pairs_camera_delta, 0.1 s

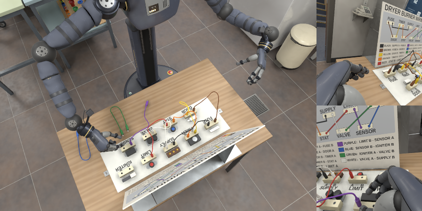R -175 163 1103, 74 9 67, 36 79 -50, 12, tips 15 28 124, 15 66 126, 7 43 74, -10 41 66, -22 39 59. L 421 -165 1183, -74 52 43, -27 -81 53, 96, tips 15 12 123, 21 -106 124, 4 -106 125, -13 -107 122, -28 -104 102. Camera 1131, -4 -46 -89

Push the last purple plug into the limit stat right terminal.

R: position x=-6 y=-16 z=+0 rotation rx=+3.0 ry=+4.6 rz=+3.7 grip=-1 thumb thumb_x=+0 thumb_y=+0 thumb_z=+0 index index_x=-1 index_y=+0 index_z=-1 middle middle_x=+0 middle_y=+0 middle_z=+0 ring ring_x=+0 ring_y=+0 ring_z=+0 little little_x=+0 little_y=+0 little_z=+0 | L: position x=+0 y=+0 z=+0 rotation rx=-0.1 ry=+0.1 rz=+0.0
